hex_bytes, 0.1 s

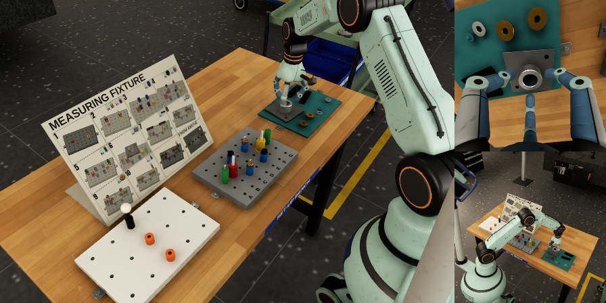R 215 716 1029, 0 100 0, -99 0 -15, 54, tips 0 -35 146, 31 18 147, -30 18 146. Base. Camera 1619, 1 69 73, 100 -1 0

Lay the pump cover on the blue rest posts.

7F97FF8338008008009D4800800800800800800800800800800800800
